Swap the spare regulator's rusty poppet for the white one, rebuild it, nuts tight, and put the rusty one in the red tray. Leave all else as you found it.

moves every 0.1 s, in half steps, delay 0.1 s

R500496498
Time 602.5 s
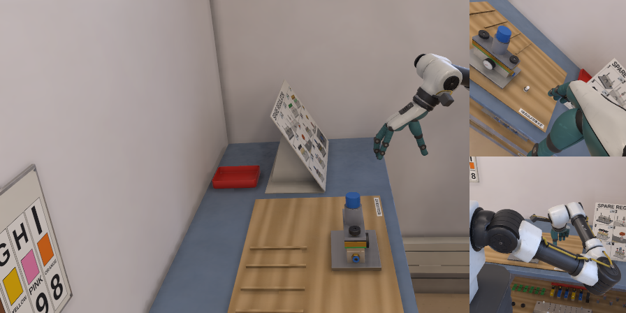C523 R595647576500600500400500507096t515488623i521606624m504606625r487607622l472604602e685620614

Rm500498500
Ri498500500m500481499r500489501l500498501
Ri496500500m500456485r500458494l502476507
Ri495500500m502445462r502437467l506446496
Rm502460457r503450448l507439468
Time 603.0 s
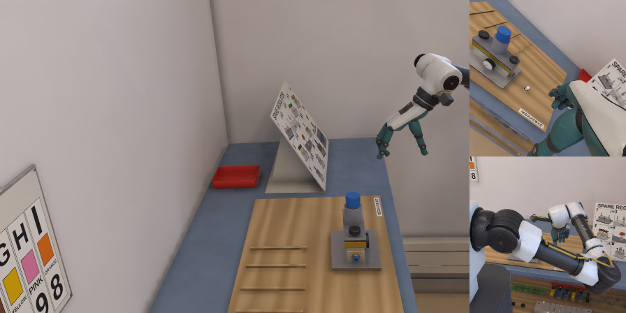C523 R595647576500600500400500507080t515488623i517606624m504560609r488562613l474576609e685620614

Ri498500500m502483469l505462455
Rl501489465
Rm500499494l500500486
R500498496m500500496r500501495l501500495
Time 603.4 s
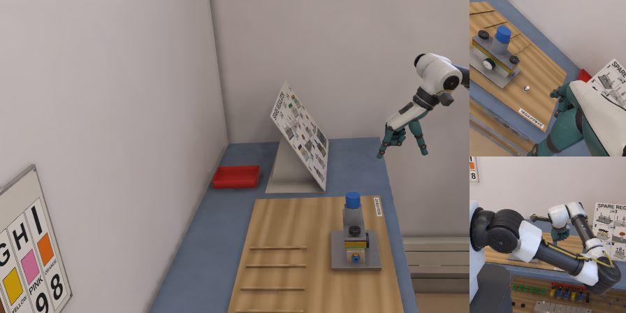C523 R595647576500600500400500507072t515488623i515605624m506544577r490539571l478538563e685620614

Rl501501497
R500498494498500500500l500501497
R500496490492502500500r500500499l500501499
R501496484486504500500
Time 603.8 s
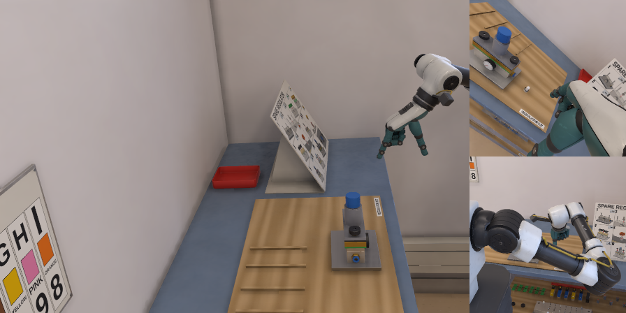C523 R595647575500600497400500507072t515488623i515605624m506544575r490540566l479539560e685620614

R501496478482508501500
R499494472476508501500
R499492466470510499500
R499490464466512499500
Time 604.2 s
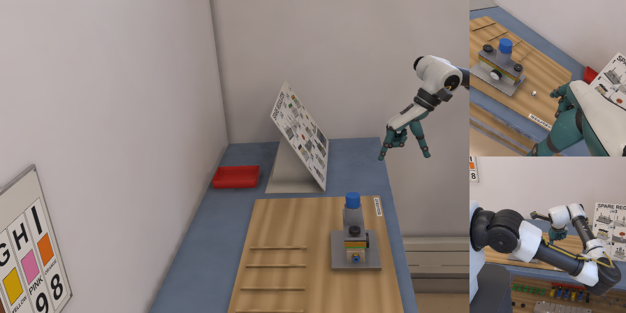C523 R595646570499598481401501513072t515488623i515606624m506544575r490540566l479539560e686620614

R499486460460516497500
R499480458454518496500
R496474456448522494500
R494470456444524492500
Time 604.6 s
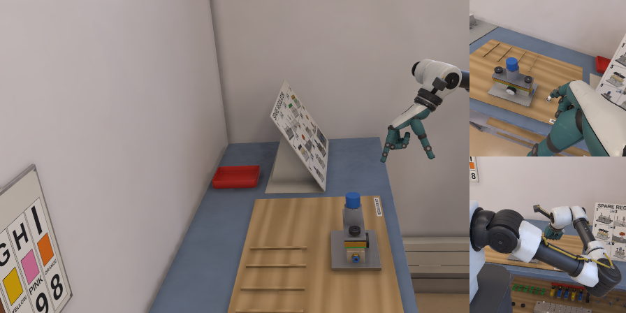C523 R594642560497587452403510524072t515488623i515606624m506544575r490540566l479539560e687620614

R493464458438528490500
R491456462434530488500
R487448468427532485500
R483444477423536481500
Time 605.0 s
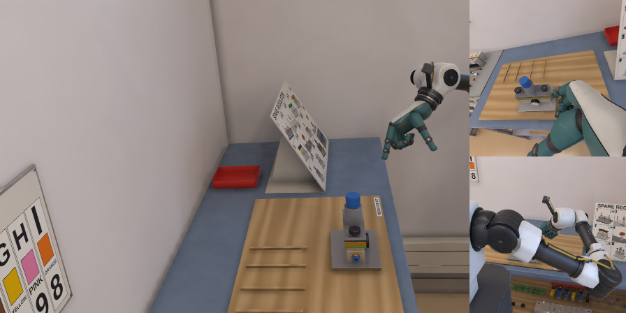C523 R592633552489557419411531534072t515488623i515606624m506544575r490540566l479539560e689620615

R478438487419538477500
R474436499415540473500
R468436513411542471500
R463438529407544467500
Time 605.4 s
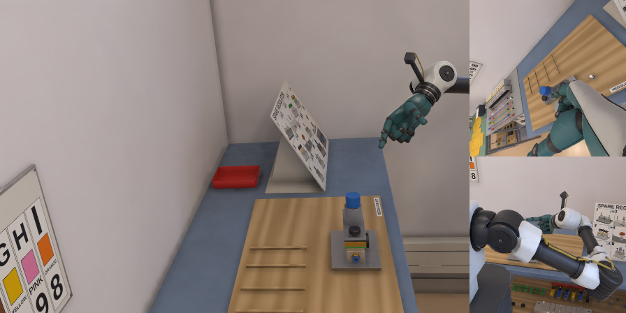C523 R585617552465500406432569525072t515488623i515606624m506544575r490540566l479539560e691619615

R460442547405544463500
R456448564401546461500
R453456582395548460500
R451466600391550462500
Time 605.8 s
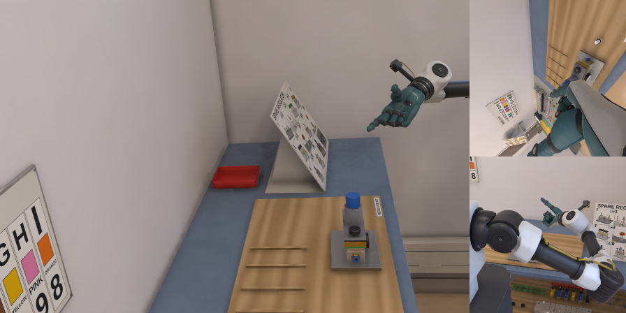C523 R576606566436460434454588490072t515488623i515606624m506544575r490540566l479539560e694619615

R454478614389550464500
R458494628385552464500
R465516633385552464500
R475536639383554466500
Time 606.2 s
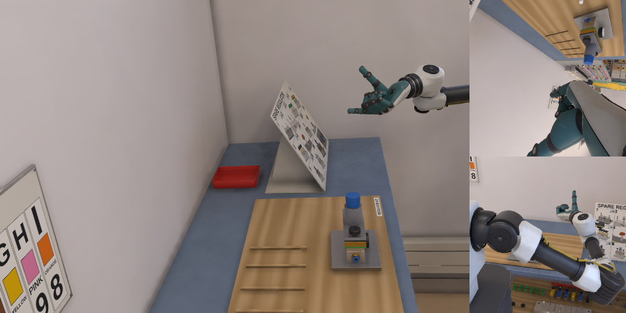C523 R567605594412453501462569439072t515488623i515606624m506544575r490540566l479539560e696619615

R487558639383556468500
R499578634383556470500
R512594626385558472500
R526606611389560474500
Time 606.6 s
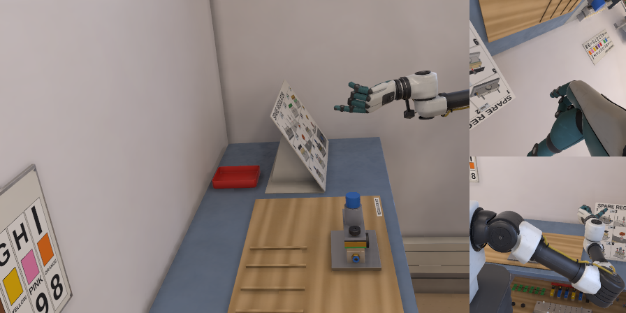C523 R567622625419499558443517420072t515488623i515606624m506544575r490540566l479539560e698620615

R537614599391562474500
R547614580397562478500
R548604564407564481500
R533576539423558485500
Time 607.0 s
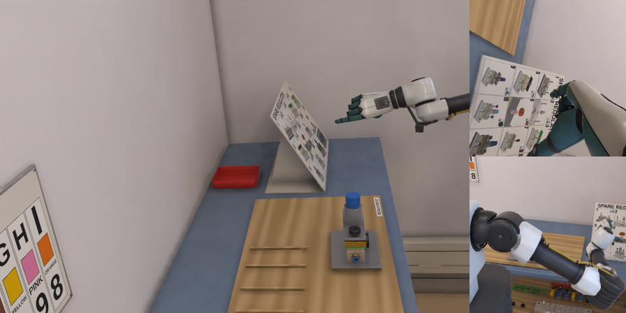C523 R577648644452558566413479455072t515488623i515606624m506544575r490540566l479539560e700620614

R510538510442546488500
R494508490454534490500
R489492480462528489500
R489486476462526491500
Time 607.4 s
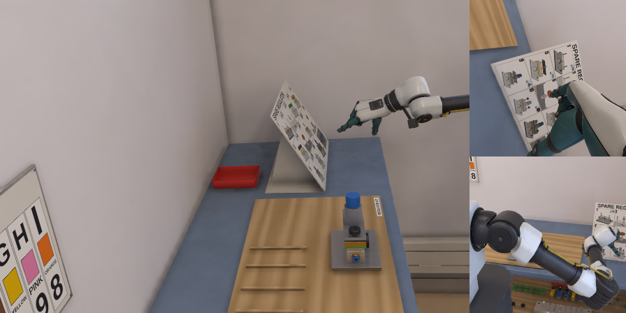C523 R578654643474583550404476489072t515488623i515606624m506544575r490540566l479539560e693626611

R491484474462524491500
R495484470464522489500
R495484468468518489500
R497482464470514491500
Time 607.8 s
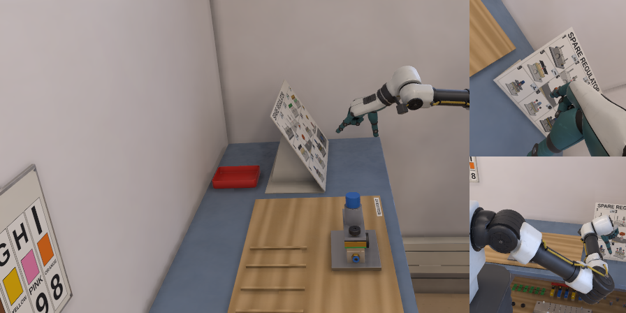C523 R577652637486594530402482510072t515488623i515606624m506544575r490540566l479539560e685628609

R497482464472512491500
R499482466474510491500
R499482468478506491500
R501482470482504491500
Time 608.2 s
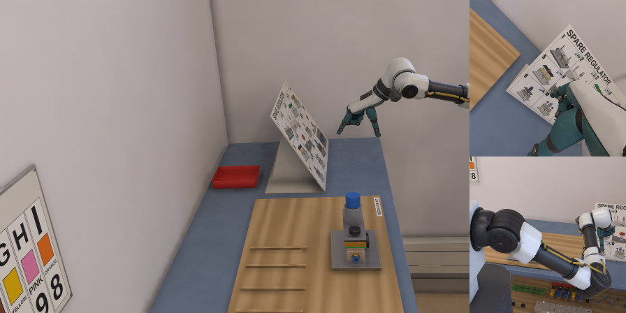C523 R577650630494599512402491520072t515488623i515606624m506544575r490540566l479539560e680628608

R501484472484504493500
R501486474486504492500
R501486480490502494500
R501488484492502496500
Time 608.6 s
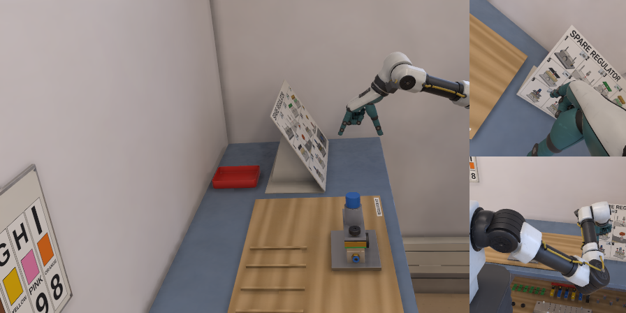C523 R577647624499600502403498522072t515488623i515606624m506544575r490540566l479539560e676628607

R502490490
R502494494498500498500
hold
hold
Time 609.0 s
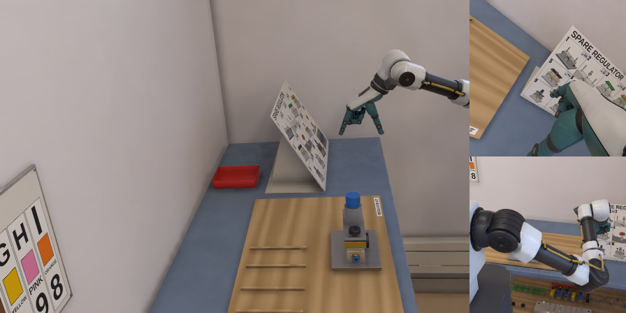C523 R577647623500600500403500523072t515488623i515606624m506544575r490540566l479539560e675627607

hold
hold
R502494496
R502492496
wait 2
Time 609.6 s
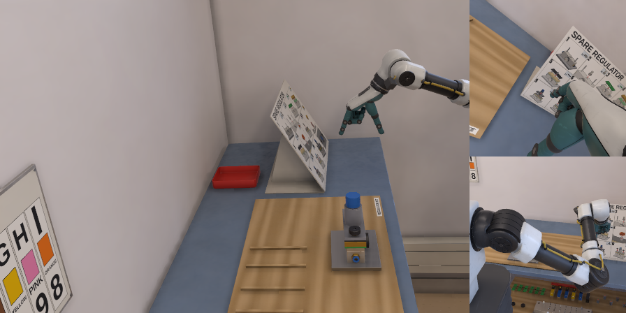C523 R577646623500600500403500523072t515488623i515606624m506544575r490540566l479539560e675627607

hold
B500502500
B501510502
B503523505
R500494490 B505537507
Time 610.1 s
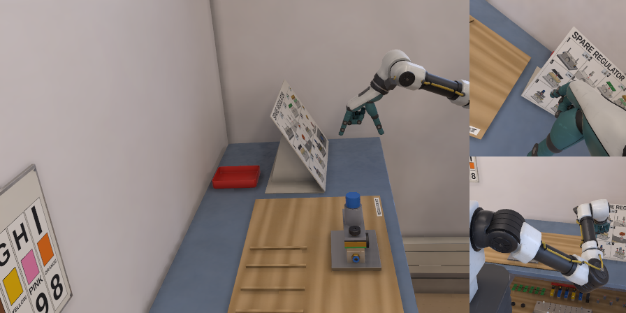C523 R576647620500600499403500522072t515488623i515606624m506544575r490540566l479539560e673627603

B506548509
B507558511
B508563513
B508566513
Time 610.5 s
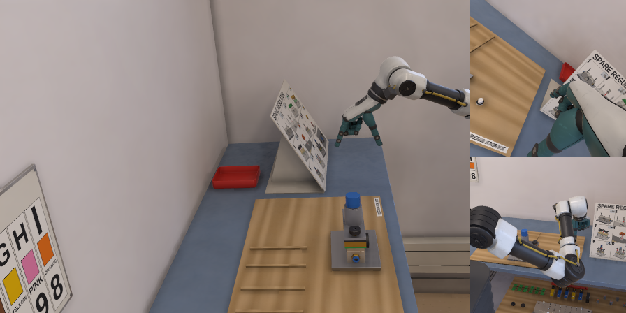C523 R568646592500600500402500519072t515488623i515606624m506544575r490540566l479539560e666628580

B508565513
B508561512
B507553511
B505544509
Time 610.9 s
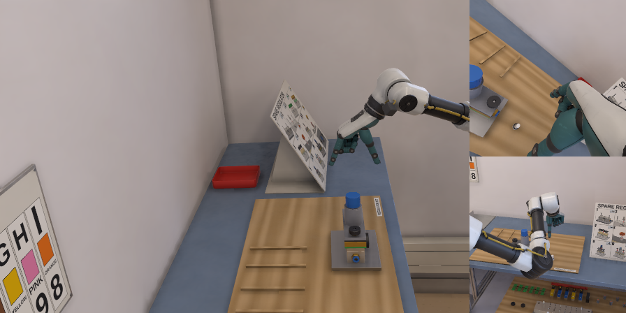C523 R559646560500600500401500515072t515488623i515606624m506544575r490540566l479539560e659627554

B503531506
B502517504
hold
hold
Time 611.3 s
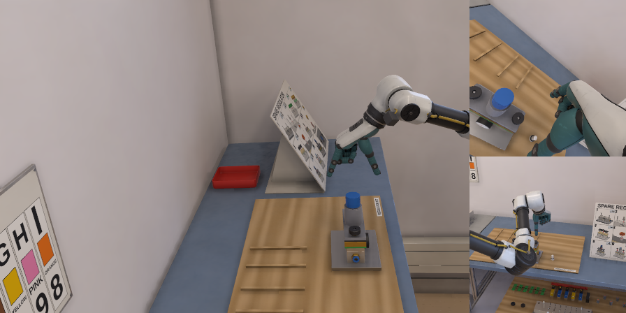C523 R558646552500600500401500515072t515488623i515606624m506544575r490540566l479539560e657627546

hold
hold
hold
hold
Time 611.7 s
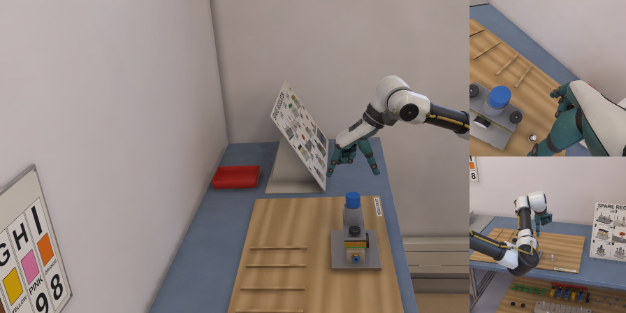C523 R558646553500600500401500515072t515488623i515606624m506544575r490540566l479539560e656627545

hold
hold
hold
hold
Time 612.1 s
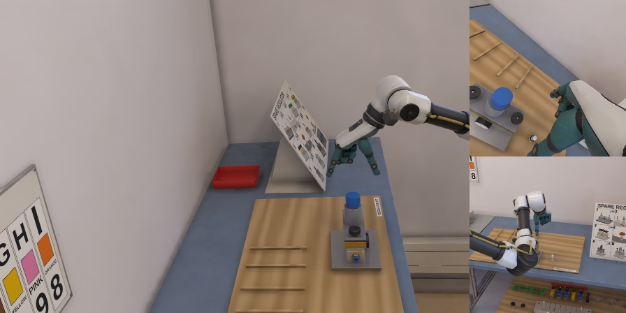C523 R558646553500600500401500515072t515488623i515606624m506544575r490540566l479539560e656627545

E498500
E482499
E452498
E417496
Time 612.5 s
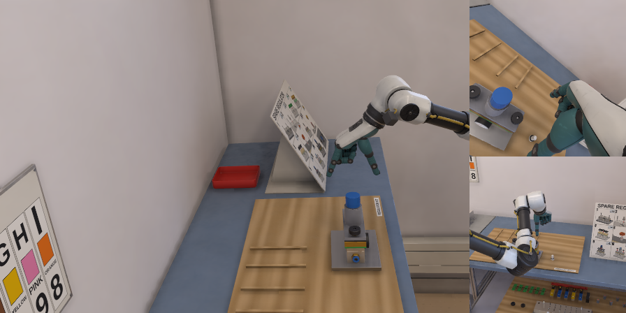C523 R558646553500600500401500515072t515488623i515606624m506544575r490540566l479539560e656627545

E389495
E378494
E388495
E416496
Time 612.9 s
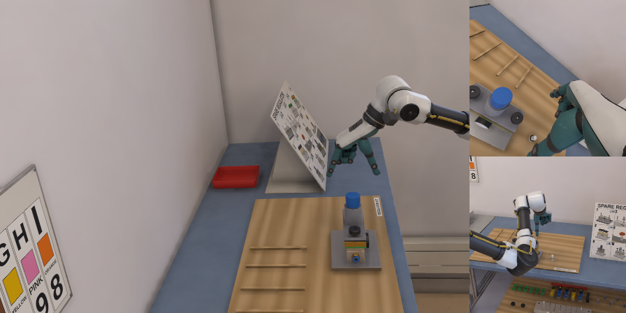C523 R558646553500600500401500515072t515488623i515606624m506544575r490540566l479539560e656627545

hold
hold
hold
hold
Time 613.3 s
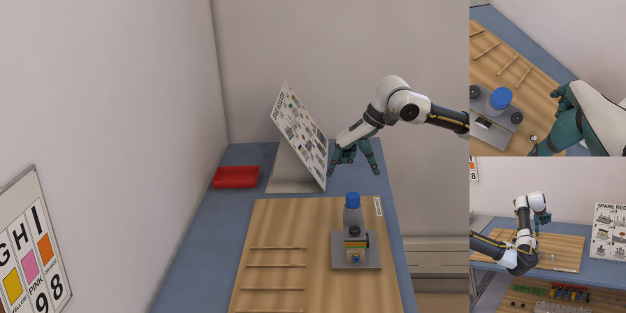C523 R558646553500600500401500515072t515488623i515606624m506544575r490540566l479539560e656627545

hold
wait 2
R498522494t500510502i500490502
R494548489t500512501i500489501
R495570486t500513501i500486501
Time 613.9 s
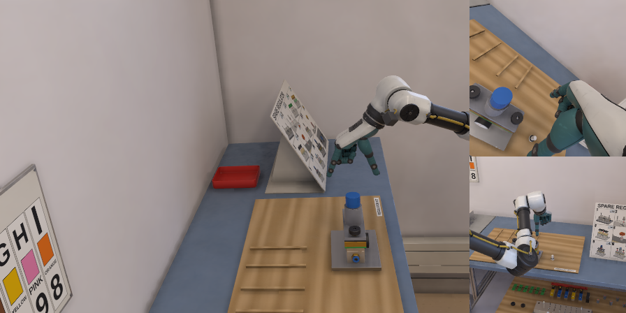C523 R557649553500600500401500514063t515493624i515599625m506544575r490540566l479539560e656630543

R496570488t500511500i500489500
R498562491t500511500i500488500
R501546492t500511500i500488500
R512524476t500510500i500488500
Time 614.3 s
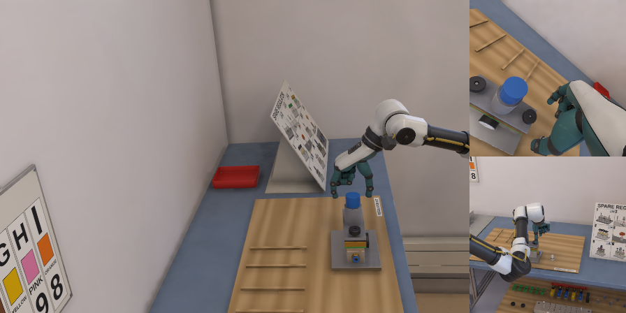C523 R556663551500600500401500515041t515508625i515583625m506544575r490540566l479539560e657636537

R518506454t500510500i500488500
R504496445t500509500i500489500
R480496453t500509500i500498500
R469496488t500502500i500497499
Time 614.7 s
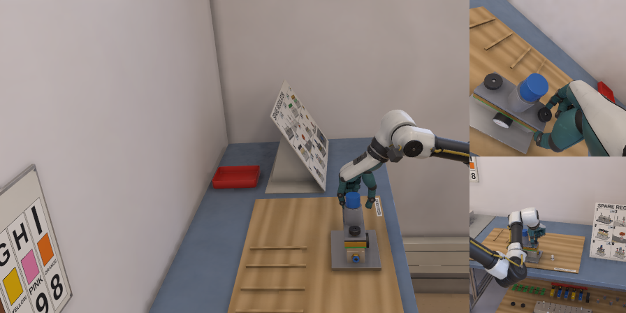C523 R557665543500600500401500515023t515520625i515572626m506544574r490540566l479539560e656641531

R472496529500498500500t500504499i500493499m500500498r500500499l500500499
R498496551t500505498i500490498m500500497r500500497l500500497
R525498546t499501500i500501500m500500501r499500500l500500499
R537498512t496509499i500501500m500500501r499500500
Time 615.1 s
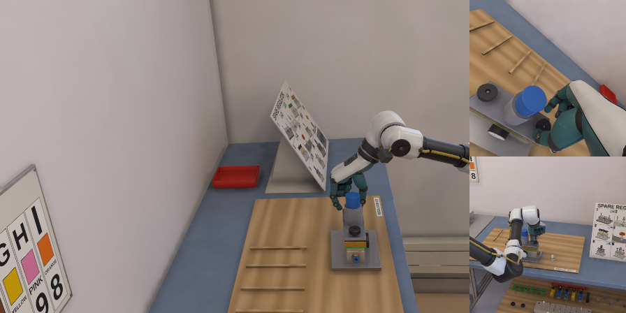C523 R554665548501600500401501514018t518521624i515564624m506543572r490540564l479539558e656638535

R529496468t499508499i500498500m500500497r500501498l500501498
R504496445t500507499m500500497r500500497l501500497
R479498448m500500497r500500497l501501497
R470500483i502489498m500500497r500500497l501501498
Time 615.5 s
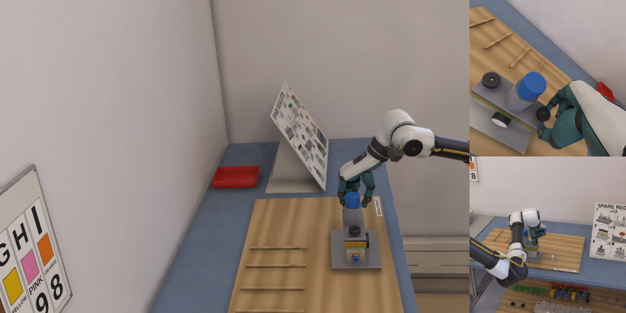C523 R557666544500600500401500514012t516530623i514570626m506543571r490541563l479540556e656641531

R476498528500500500500t500503500i501493499m500500497l500500498
R501498552m500500497r500501497l500500498
R526498551t497506499m500500497l500501498
R536498518t494501500i499505501m500500506r500499506l500499505
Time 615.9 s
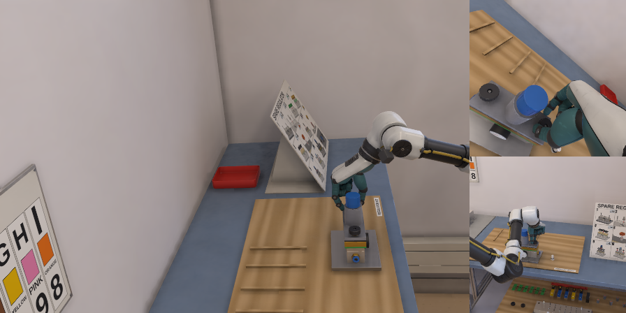C523 R556666549500600499401500514012t521526625i516562625m506543566r490541559l478540553e656638535

R527496472t493502499i499506501r500499506
R501494444i499505501
R474496442t498499500m500500502r500500502
R464498479i502492499m500500502l501500501
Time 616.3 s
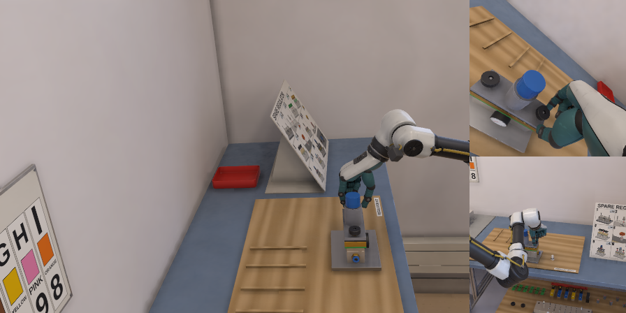C523 R556666543500600499401500514014t515528624i514570626m506543573r490540565l478539559e656641531

R475496526
R502498553
R528498551i499500500
R538498517t494505499
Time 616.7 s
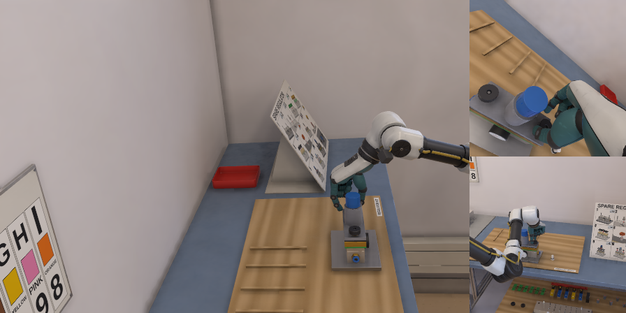C523 R554666547500600499401500514018t522522625i516566625m506543575r490540566l479539559e656638535

R528496471t495505499
R502496446t498501500
R478496447t499500500i501496499
R468496481i502491498
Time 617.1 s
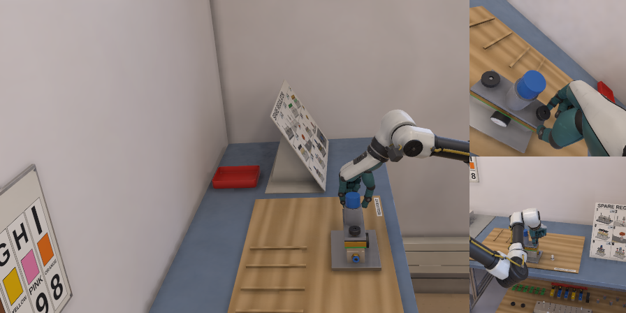C523 R557666544500600500401500514015t514527624i514572626m507543575r490540566l479539559e657641531

R476496525i501496499
R500496550i500499500
R525496546i499501501
R535498514t494507499
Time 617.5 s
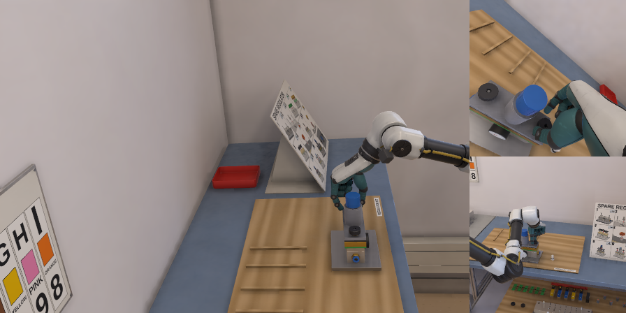C523 R555666548500600499401500514018t519522625i515566625m507543575r490540566l479539559e656638535

R528496471t497505499
R502496443t499501500
R478496444i501496499
R468496481t501499500i502491498
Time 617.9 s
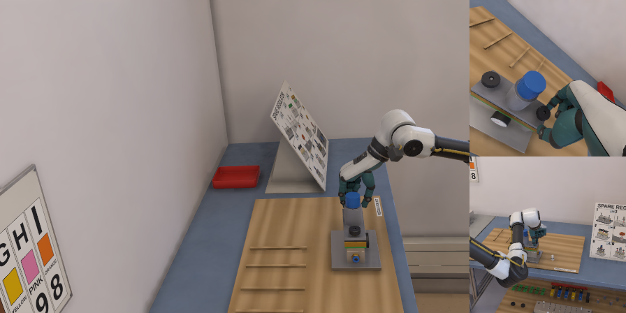C523 R557666544500600500401500514015t514528624i514572626m507543575r490540566l479539559e656641531

R474494529i501496499
R501496554i500499500
R527496550i499501500
R535496514t494506499
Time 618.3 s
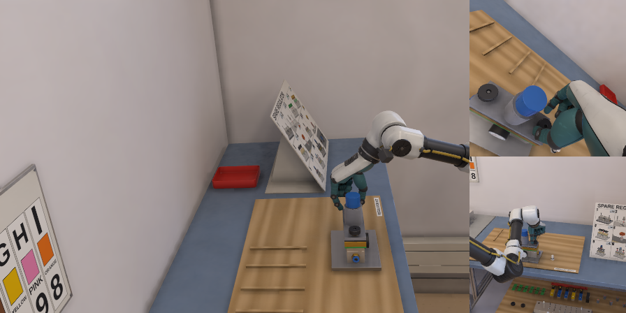C523 R555665548500600499401500514018t520522625i515566625m507543575r490540566l479539559e656638535

R526496468t497505499
R500496443t499502500
R476498445i501496500
R468498484t500499500i502492499
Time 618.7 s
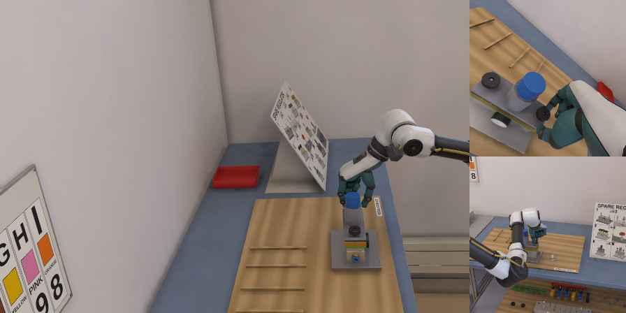C523 R557665544500600500401500514014t515528624i514571626m507543575r490540566l479539559e656641531

R474496529t500499500i501497500
R502496553i500499500
R525498554i499500500
R526498538t494506500
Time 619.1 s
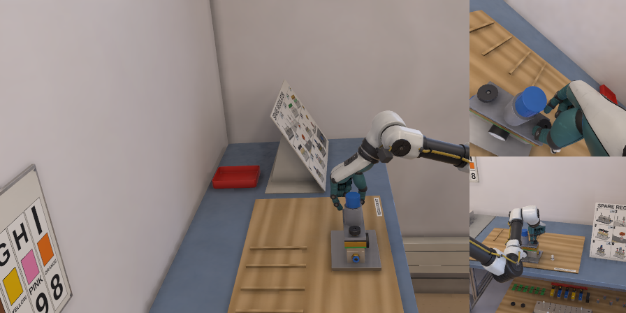C523 R554665548500600499401500514018t521521625i516566625m506543575r490540566l479539559e656638535

Rt496505500
Rt499502500
R501496494t499500500
R502496493
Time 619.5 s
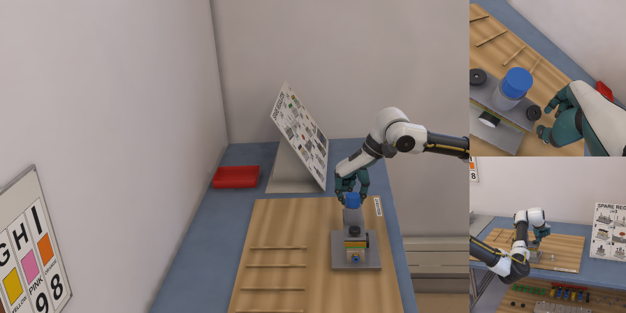C523 R557665551500600500401500514012t515528625i515566625m507543575r490540566l479539559e658637537

R513498478
R518498457
R501498444
R479498448
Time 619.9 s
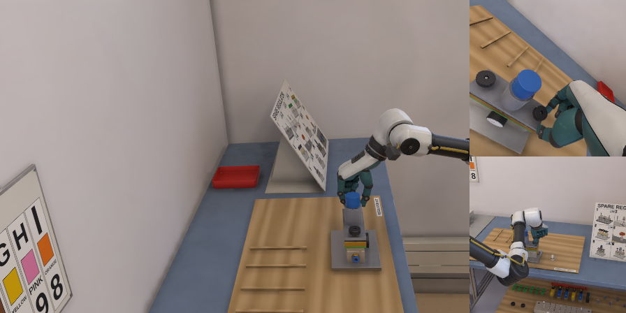C523 R558665547499600500401499514016t515527625i514573626m507543575r490540566l479539559e659640534

R470498483i501492499
R476496528
R501496552i500499500
R526494548i500501500
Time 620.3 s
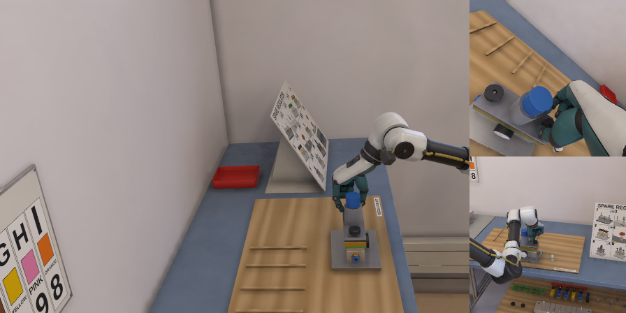C523 R553666545500600499401500514017t520523625i515565625m507543575r490540566l479539559e654639532

R535496514t494506499
R526496468t497505499
R500494443t499501499
R477494442
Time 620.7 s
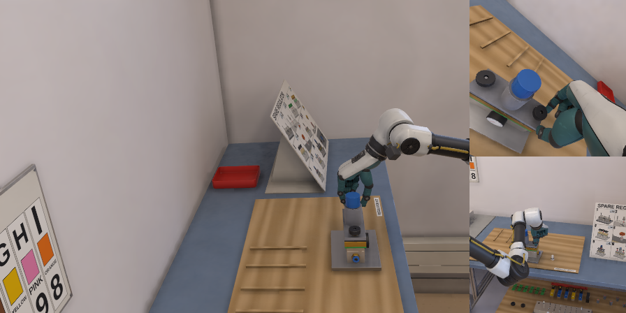C523 R558665547500600500401500514016t515528625i514573626m507543575r490540566l479539559e659640534

R467496480i501492499
R473498528
R501500554i500499500
R527498550t498502500
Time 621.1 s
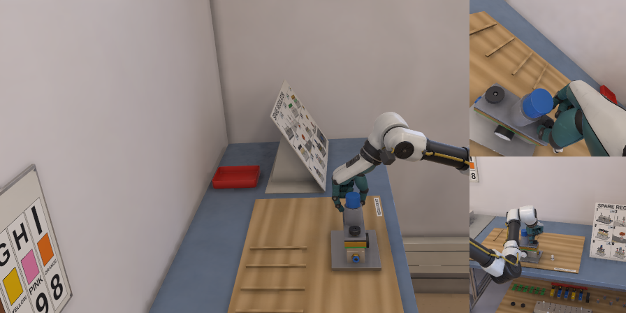C523 R553665544500600499401500514016t520523625i515566625m507543575r490540566l479539559e653639532

R538500517t494505500
R527498470t496505500
R501496442t499501500
R475496444
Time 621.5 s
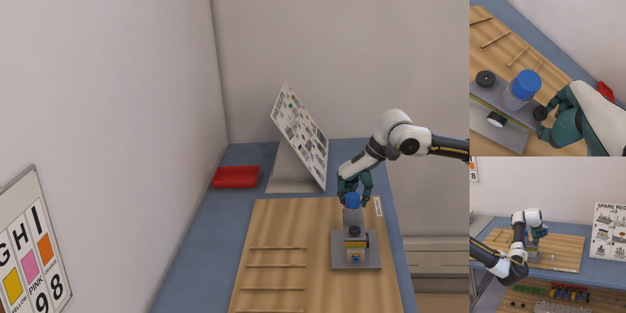C523 R558666545500600500401500514016t515528625i514573626m507543575r490540566l479539559e658640534

R468496481i502492499
R477496530
R504496555i500499500
R527496550
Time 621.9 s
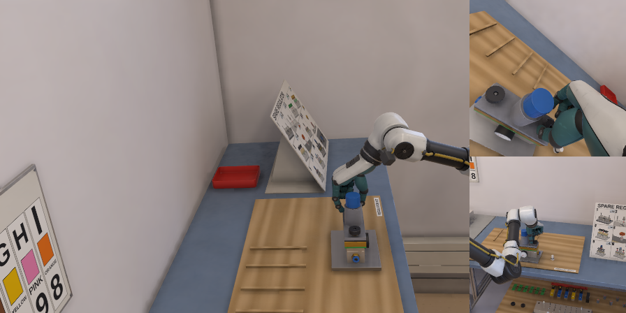C523 R553665546500600499401500514017t523523625i516566625m506543575r490540566l479539559e653639532

R538498517t494505499i499501500
R528496471t495505499
R502496443t499501500
R476496445i501495499
